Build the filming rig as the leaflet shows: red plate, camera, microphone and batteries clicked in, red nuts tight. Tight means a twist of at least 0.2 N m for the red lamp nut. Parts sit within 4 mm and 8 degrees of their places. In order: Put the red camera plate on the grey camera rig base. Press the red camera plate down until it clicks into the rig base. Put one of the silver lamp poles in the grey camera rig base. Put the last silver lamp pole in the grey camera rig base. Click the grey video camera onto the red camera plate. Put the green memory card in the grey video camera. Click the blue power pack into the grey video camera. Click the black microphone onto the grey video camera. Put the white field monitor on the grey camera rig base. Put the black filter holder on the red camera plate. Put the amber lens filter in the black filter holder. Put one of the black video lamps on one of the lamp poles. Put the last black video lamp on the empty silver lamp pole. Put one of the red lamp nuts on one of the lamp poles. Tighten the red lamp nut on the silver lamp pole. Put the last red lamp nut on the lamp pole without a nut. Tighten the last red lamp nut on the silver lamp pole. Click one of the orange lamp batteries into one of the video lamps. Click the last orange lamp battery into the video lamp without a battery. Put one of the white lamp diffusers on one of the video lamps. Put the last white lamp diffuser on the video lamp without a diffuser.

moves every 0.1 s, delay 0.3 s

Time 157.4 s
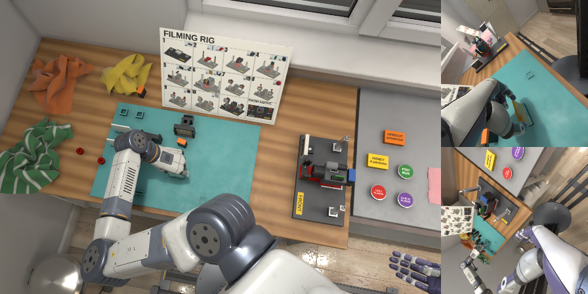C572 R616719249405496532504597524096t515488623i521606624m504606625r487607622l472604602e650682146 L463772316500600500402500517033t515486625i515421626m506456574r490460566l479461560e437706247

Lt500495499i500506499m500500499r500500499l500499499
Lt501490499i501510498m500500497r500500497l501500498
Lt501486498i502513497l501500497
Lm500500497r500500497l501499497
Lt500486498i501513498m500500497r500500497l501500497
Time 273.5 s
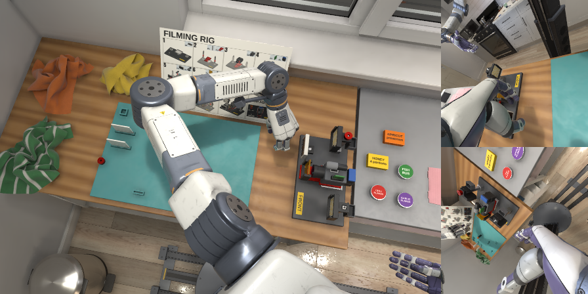C572 R616719249405496532504597524096t515488623i521606624m504606625r487607622l472604602e650683146 L539746338501600501454500589037t515480624i523428625m507427625r490460566l479461560e459675333

L449503497500479500500
L449503496500479500500
L449504497500478500500
L449505498500478500500e487470481
L449505499500479500500e482482477
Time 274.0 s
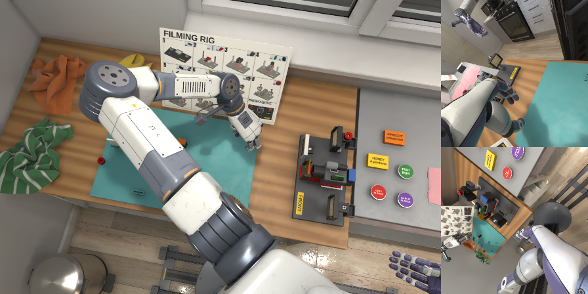C572 R616719249405496532504597524096t515488623i521606624m504606625r487607622l472604602e650683146 L515748337501600502426500568037t515480624i523427625m507427625r490460566l479461560e445648326

L449505498500479500500e478491473
L449506496500479500500e476495469
L449506496500478500500e473502464
L449506497500479500500e472505460
L448505497500479500500e473507457
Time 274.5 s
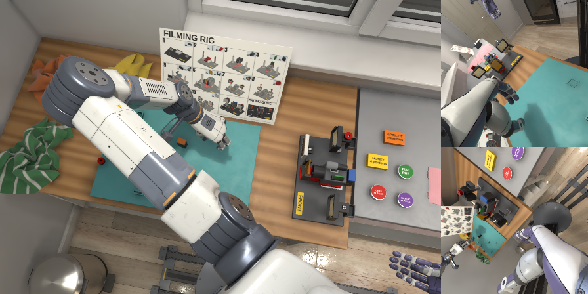C572 R616719249405496532504597524096t515488623i521606624m504606625r487607622l472604602e650683146 L491750336500600502407500537037t515480624i523427625m507427625r490460566l479461560e438634316

L447506497500479500500e475510456
L447505497500478500500e478513456
L448505498500478501500e480516454
L449505498501479501500e482520451
L449505499501479501500e485523451
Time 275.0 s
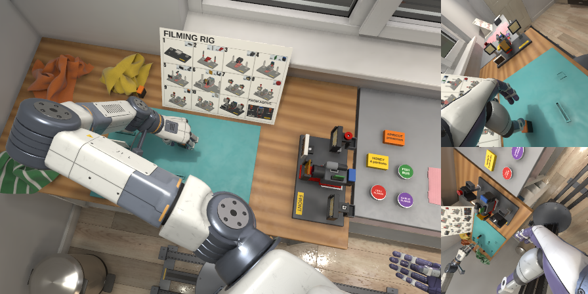C572 R616719249405496532504597524096t515488623i521606624m504606625r487607622l472604602e650683146 L466752335500600503400500502037t515480624i523427625m507427625r490460566l479461560e425636297

L449505499500479500500e489525454
L449505498500479500500e492528455
L449504498500479500500e495525460
L449504497500479501500e499523465
L449505498500478501500
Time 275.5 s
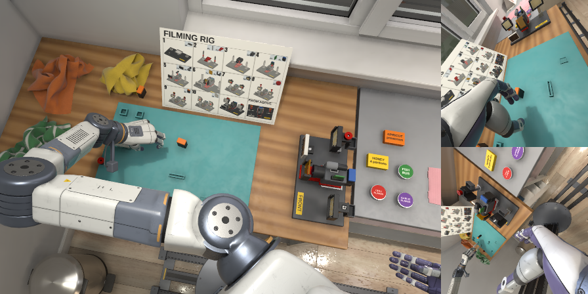C572 R616719249405496532504597524096t515488623i521606624m504606625r487607622l472604602e650683146 L441755334499600503406500467037t515480624i523427625m507427625r490460566l479461560e417646274

L450504497500478501500
L449505498501479501500
L448506498501480501500e502519489
L452510498500484500500e503525495
L460514498500489500500e504529500
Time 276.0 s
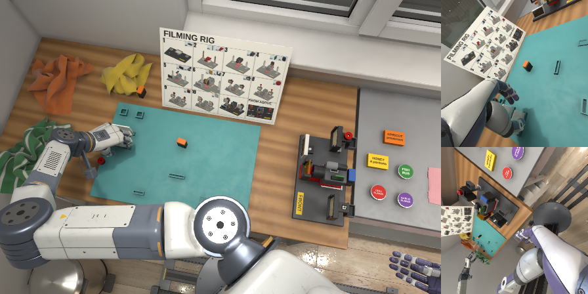C572 R616719249405496532504597524096t515488623i521606624m504606625r487607622l472604602e650683146 L414757332497600502426499433037t515480624i523427625m507427625r490460566l479461560e417658258

L476516499e504525503
L490514500e504519501
L498509500
hold
hold
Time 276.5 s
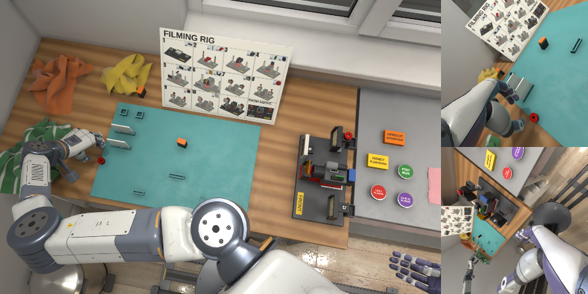C572 R616719249405496532504597524096t515488623i521606624m504606625r487607622l472604602e650683146 L396762331497600502440500420037t515480624i523427625m507427625r490460566l479461560e418668258

hold
hold
L501510499499500499500t500496500i500504500m500504500
L502522497499499498500
L502534498498499498500t500499500i500501500m500501500
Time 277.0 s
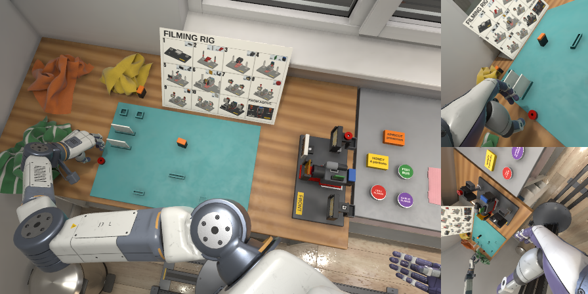C572 R616719249405496532504597524096t515488623i521606624m504606625r487607622l472604602e650683146 L396764331497600502440500420037t515480624i523427625m507427625r490460566l479461560e419671258

L500538500499500498500t500496499i500501500m500503499e512537514
L500533501499500499500t500501500i500499500m500501500e512533514
L500524500t501494499i500503500m500504499r500500499l500500499
L500512499t501489498i500506499m499506498r500500497l500500497
Lt501484496i499508498m499507497l501500497
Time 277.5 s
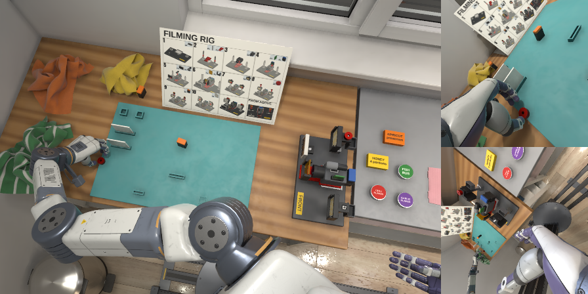C572 R616719249405496532504597524096t515488623i521606624m504606625r487607622l472604602e650683146 L396777330500600500441500420030t515475624i523430625m507431625r490460566l479461560e421681262

Lt499504501i500499500m500497501r500500501l501500501
Lt499508502i500497501m501495502l500500502
Lt499509502i501497501m501494502l500500502
Lt500498501i500502501m500503501r500500501l500500501
Lt500494500i500505500m500505500
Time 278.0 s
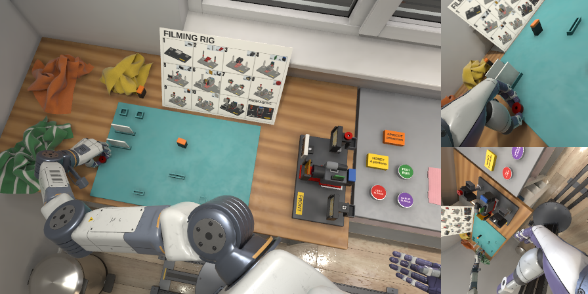C572 R616719249405496532504597524096t515488623i521606624m504606625r487607622l472604602e650683146 L396782330500600500441500419022t515471623i523433625m506434624r490460564l479461558e424687264

Lt500493500i500506500m500506500
Lt500494500i500506500m500506500
Lt501500500i500501500m500506500
Lt501496499i500503499m500502499
Lt501489496i499505498m500504497r500500499l500500499
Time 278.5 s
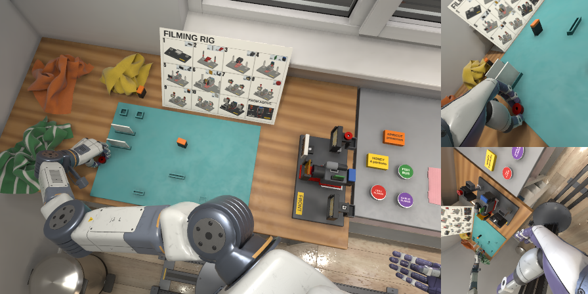C572 R616719249405496532504597524096t515488623i521606624m504606625r487607622l472604602e650683146 L396782330500600500441500419020t515471625i524435626m507436626r490460566l479461560e424687264

Lt501482495i499508498m499505497r500500497l501500497
Lt501483495m499506497
Lm499507497r500500497
L500494500i498509497r500500497l501500498
L500483500t501484495l500500498
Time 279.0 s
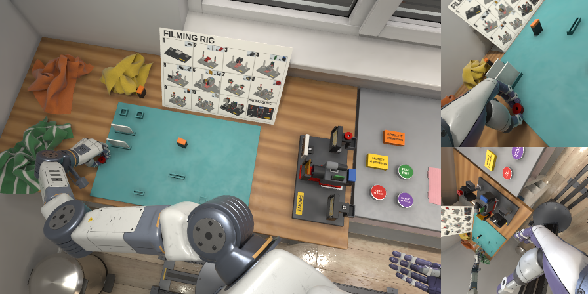C572 R616719249405496532504597524096t515488623i521606624m504606625r487607622l472604602e650683146 L396782330500600500441500419017t515469624i524436626m506438625r490460563l479461557e424687264

L499470500r500500497l500500498
L499458499t501483495i499509497r500500497l500500498
L500451499m500508497l500499498e488461483
L501447500r500499497l500499498e489457485
L502448501e492459487
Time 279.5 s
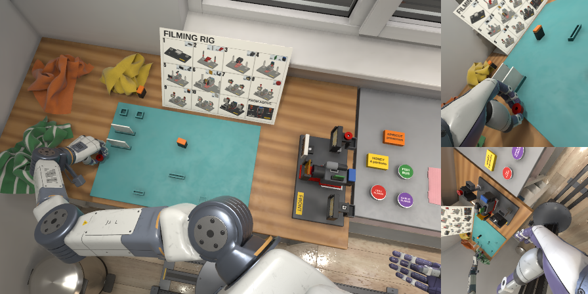C572 R616719249405496532504597524096t515488623i521606624m504606625r487607622l472604602e650683146 L396774330499600500441500419017t515469624i524437626m506438625r490460560l479461555e422682261

L500451501e495465488
L499458501r499499499l500499499e497470492
L499467500e498476495
L499477500e499480498
Lr500498499l500499499
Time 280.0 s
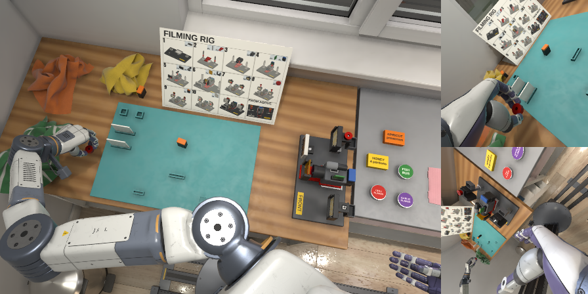C572 R616719249405496532504597524096t515488623i521606624m504606625r487607622l472604602e650683146 L396750330499600500441499419017t514469624i524437625m506438625r490459557l479460552e418663254

L500497500
L500500500
hold
hold
hold
hold
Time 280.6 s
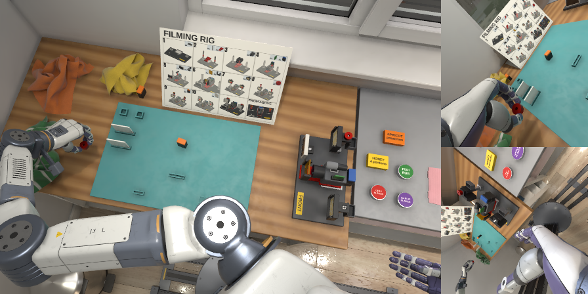C572 R616719249405496532504597524096t515488623i521606624m504606625r487607622l472604602e650683146 L396742330500600500441500419017t514469624i524437625m506438625r490457556l478458551e417655252

L502501501
L506501504500501500500
L511502507500502500500
L515502511500502500500
L520502514500503500500e500503504
L527503517500504500500e500507504
L533503519500504500500e500507505
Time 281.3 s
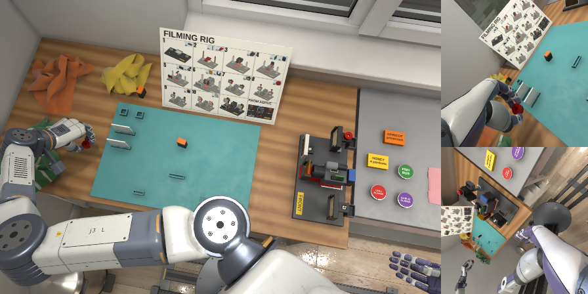C572 R616719249405496532504597524096t515488623i521606624m504606625r487607622l472604602e650683146 L399742332500600500440500420017t514469624i524437625m506438625r490457556l478458551e417655253

L539504521500504500500e499506510
L546503523500505499500e500506510
L553504524500506499500e500508513
L560503525500507500500e500508517
L567504524500507500500e500508520
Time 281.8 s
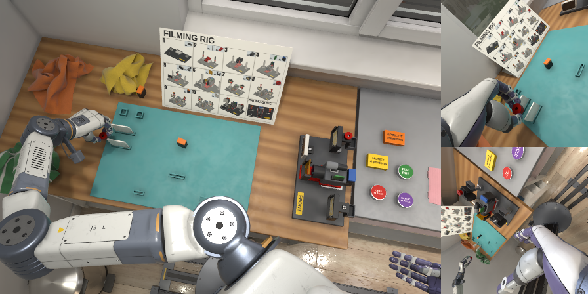C572 R616719249405496532504597524096t515488623i521606624m504606625r487607622l472604602e650683146 L411744339500600500436500423016t514469624i524437625m506438625r490457556l478458551e417657256

L573503522500506500500e501509522
L574502518500506500500e502509524
L574501514501505500500e503507527
L571501509501504499500e503502528
L566499506500503499500e504498531
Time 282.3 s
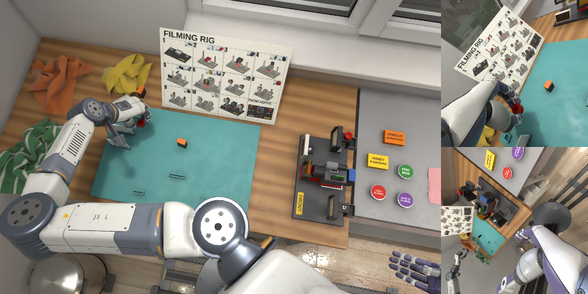C572 R616719249405496532504597524096t515488623i521606624m504606625r487607622l472604602e650683145 L440746351500600499428499431016t514469624i524437625m506438625r490457556l478458551e417661264

L560499502e505495532
L555499501e506496531
L550499498
L546499497
L543499496
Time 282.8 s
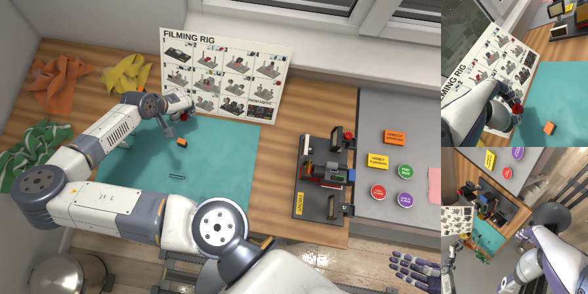C572 R616719249405496532504597524096t515488623i521606624m504606625r487607622l472604602e650683146 L473746356500600499423500436016t514469624i524437625m506438625r490457556l478458551e418661278

L542499495500499499500e509499526
L541498495e511498528
L540498494500498500500e512497529
L540498493500498500500e515497531
L541497492500497500500e516496532
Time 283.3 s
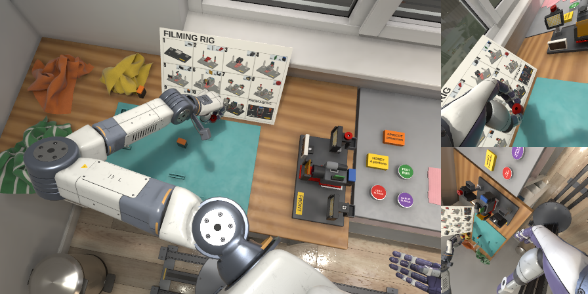C572 R616719249405496532504597524096t515488623i521606624m504606625r487607622l472604602e650683146 L496745355500600499424500435016t514469624i524437625m506438625r490457556l478458551e422660292

L541498490500497500500e520495535
L542498489500496500500e524494538
L544497487500496499500e531492542
L549496484500496499500t501482494i498510497m500507497e537491545
L552496481500496500500
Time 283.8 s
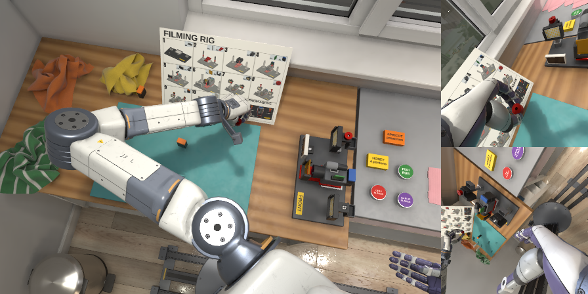C572 R616719249405496532504597524096t515488623i521606624m504606625r487607622l472604602e650683146 L515744351500600499426500433016t514469624i524437625m506438625r490457556l478458551e429658307

L554495478500496500500
L553495475500496500500
L551495473500496499500e556504536
L547494472e557503531
L543494471499498500500e558502526
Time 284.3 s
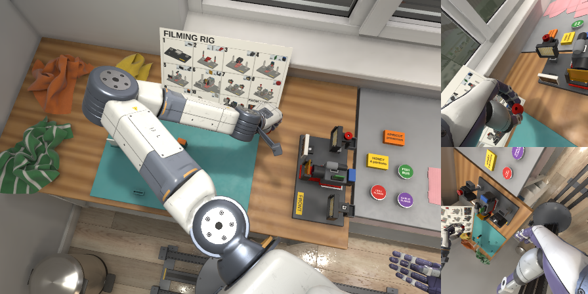C572 R616719249405496532504597524096t515488623i521606624m504606625r487607622l472604602e650683146 L539743344501600500430500428016t514469624i524437625m506438625r490457556l478458551e448655329

L540493471e559498522
L538494470500499500500e559498518
L536493469e560497513
L532493469e559493509
L529493469e555494505
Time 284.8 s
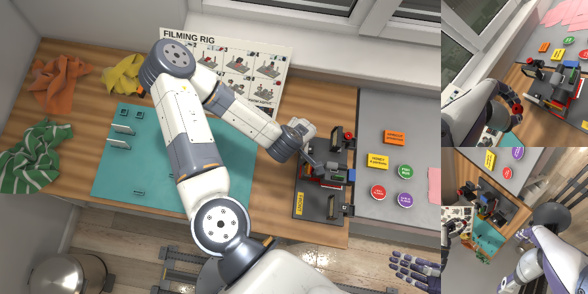C572 R616719249405496532504597524096t515488623i521606624m504606625r487607622l472604602e650683146 L561740331501600499433500425016t514469624i524437625m506438625r490457556l478458551e475656344

L527493469500501500500e554493501
L525493469e552494498
L523492469500501500500t503483494e549493496
L520493470499501500500e545493492
L517493471499502500500e541490491
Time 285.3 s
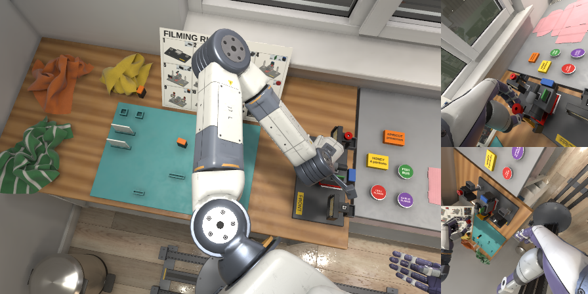C572 R616719249405496532504597524096t515488623i521606624m504606625r487607622l472604602e650683146 L577737316501600500434501425016t514469624i524437625m506438625r490457556l478458551e503653348

L515494473500502500500e538492490
L513494474500502500500e535492489
L511494475e532495488
L509495478500502500500e527494489
L508495480e524493490
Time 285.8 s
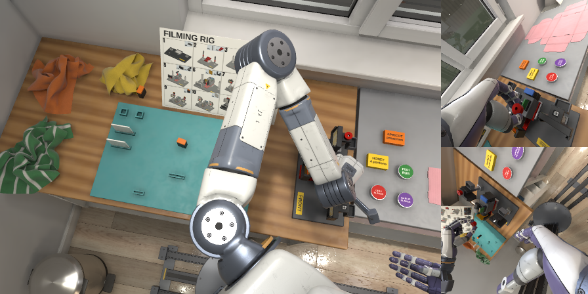C572 R616719249405496532504597524096t515488623i521606624m504606625r487607622l472604602e650683146 L586733302502600499432501427016t514469624i524437625m506438625r490457556l478458551e524649345

L507495482e521493491
L505496485500501500500e518496490
L504497488e514497492
L503498491e510496495
L502498493
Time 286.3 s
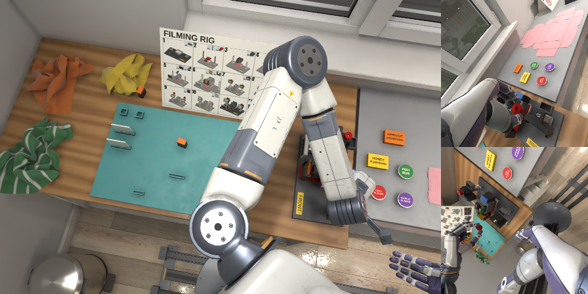C572 R616719249405496532504597524096t515488623i521606624m504606625r487607622l472604602e650683146 L591731291502600499430501428016t514469624i524437625m506438625r490457556l478458551e538646340

L501499496
hold
hold
L500504501500493500500
L500508501500485500500
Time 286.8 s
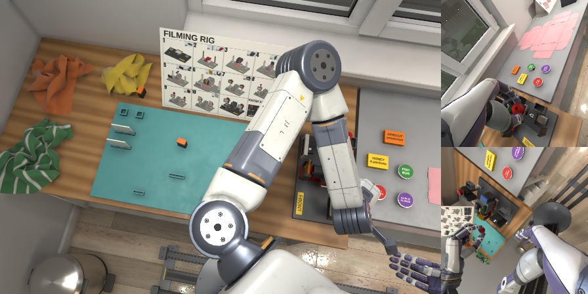C572 R616719249405496532504597524096t515488623i521606624m504606625r487607622l472604602e650683146 L592730287502600499430501429016t514469624i524437625m506438625r490457556l478458551e543645337

L500510500500479500500
L500509499500478500500e517518490
L500509499500478500500e516517489
L500509499500479500500e514516490
L500509500500479500500e512518490
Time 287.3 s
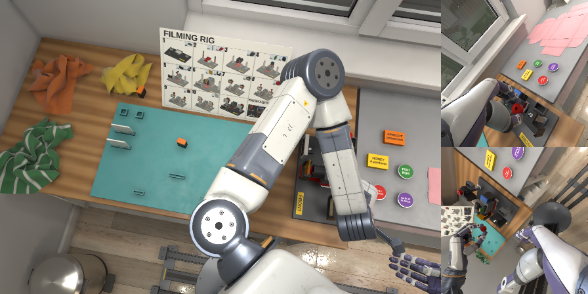C572 R616719249405496532504597524096t515488623i521606624m504606625r487607622l472604602e650683146 L592733287502600500445501417016t514469624i524437625m506438625r490457556l478458551e546650336

L500509500500479500500e510519491
L500509500500479500500e509518491
L500508500500478501500
L500508500500479501500
L499509500500480500500
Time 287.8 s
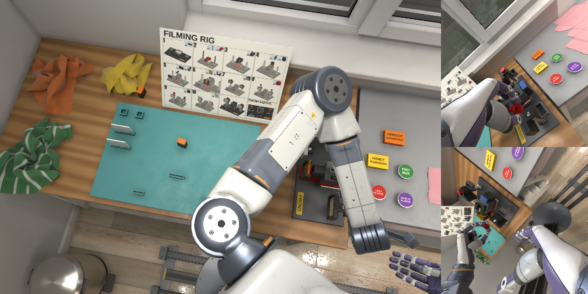C572 R616719249405496532504597524096t515488623i521606624m504606625r487607622l472604602e650683146 L592737287502600500478501403016t514469624i524437625m506438625r490457556l478458551e552658331

L499510500501484500500
L500511500500488500500
L500508501500493500500
hold
hold
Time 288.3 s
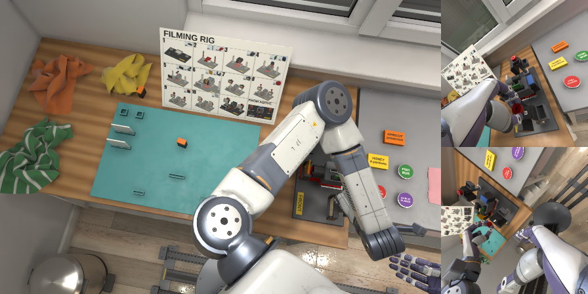C572 R616719249405496532504597524096t515488623i521606624m504606625r487607622l472604602e650683146 L592742287501600501511501401016t514469624i524437625m506438625r490457556l478458551e555668327

L500500500
hold
L501501499
L501503498501500499500
L501504498
L500504499
L500504500
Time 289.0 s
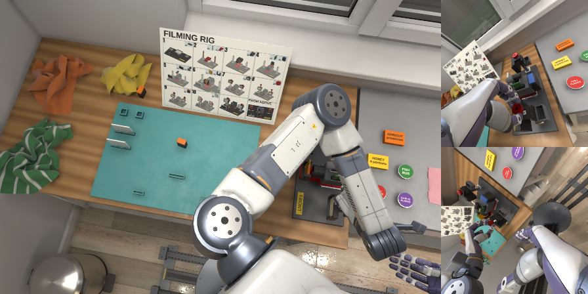C572 R616719249405496532504597524096t515488623i521606624m504606625r487607622l472604602e650683146 L592743287501600501514501401016t514469624i524437625m506438625r490457556l478458551e555669327

L499505500t502483495i497511496
L500505499
L500504499
L500504500e502498499
L500504500e502498499
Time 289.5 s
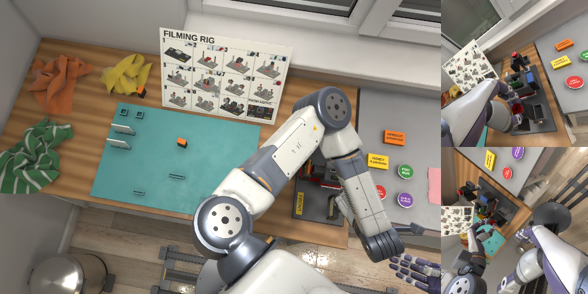C572 R616719249405496532504597524096t515488623i521606624m504606625r487607622l472604602e650683146 L592745287502600502514501401016t514469624i524437625m506438625r490457556l478458551e555670326

L500503500
L500502500
L500500500
Li499510497
hold
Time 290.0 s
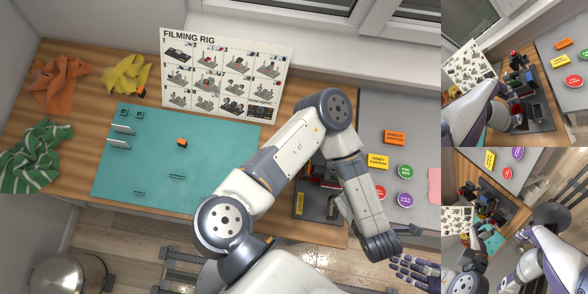C572 R616719249405496532504597524096t515488623i521606624m504606625r487607622l472604602e650683146 L592747286502600502514501401017t514469624i522437625m506438625r490457556l478458551e556670326

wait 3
L500501501500508500500t501481494i499511497
L500501501500517500500t501480493m500508497
L500501501500528500500i498512496
L500502501500537500500e488486513
L500501502500546501500e480483519
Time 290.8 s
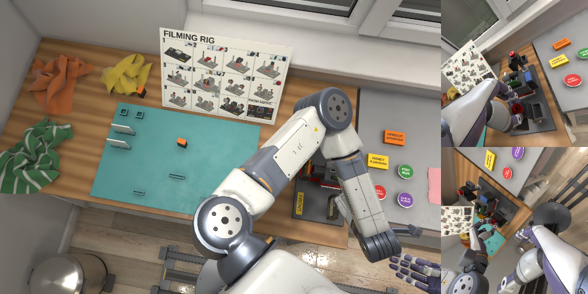C572 R616719249405496532504597524096t515488623i521606624m504606625r487607622l472604602e650683146 L592747287503600502504501400016t514469624i524437625m506438625r490457556l478458551e556669327

L500501501499553501500
L500501501499556501500
L499501500499557500500e455484528
L499501500500558500500e440500530
L499501500500557500500e438505526
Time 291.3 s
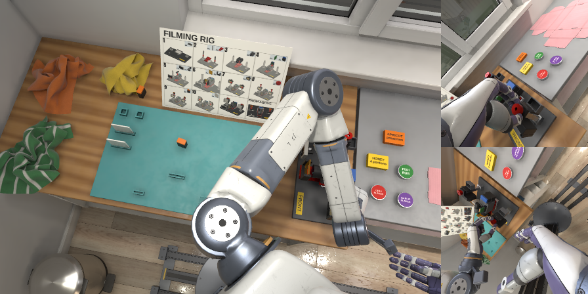C572 R616719249405496532504597524096t515488623i521606624m504606625r487607622l472604602e650683146 L593747287502600499435500424016t514469624i523438625m506438625r490457556l478458551e546659335

L500501501500557500500e450494519
L500502501499557500500e471481510
L501502500499558500500
L501501500499554499500
L502501501499536499500
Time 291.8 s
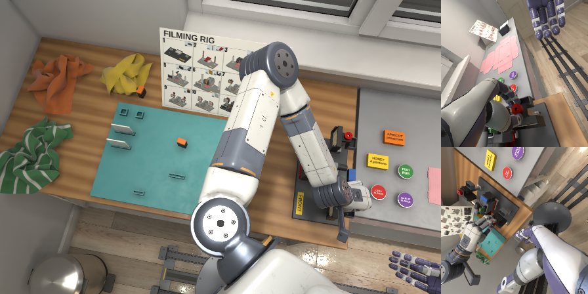C572 R616719249405496532504597524096t515488623i521606624m504606625r487607622l472604602e650683146 L592747287500600499400500499016t514469624i523438625m506438625r490457556l478458551e526658344

L501501502
hold
L499501501500500501500
hold
hold
